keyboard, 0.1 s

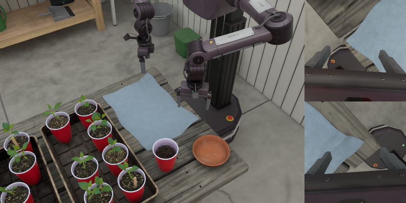R -77 950 1189, 0 100 0, 18 0 98, 110. L 132 950 890, 0 100 0, -98 0 18, 110. Camera 1039, -3 72 70, 100 5 0

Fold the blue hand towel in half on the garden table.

R> f7 L> f7
